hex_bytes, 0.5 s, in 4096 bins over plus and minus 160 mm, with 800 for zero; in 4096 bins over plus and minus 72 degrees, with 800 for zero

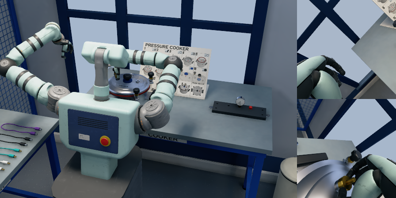R -181 892 1695, 0 100 0, -17 0 99, 11, tips 14 23 90, 14 56 91, 5 37 60. L -453 783 1749, 0 100 -1, -29 -1 -96, 37, tips 13 -5 95, 13 -73 96, 6 -36 62. Base. Camera 1924, -1 52 85, 100 1 0

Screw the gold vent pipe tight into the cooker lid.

8007E87FE7FE7FCE40DDB7F97BA8187F885C81A8008037FE8008047FF80080080089A800800800800800800800800800800800800
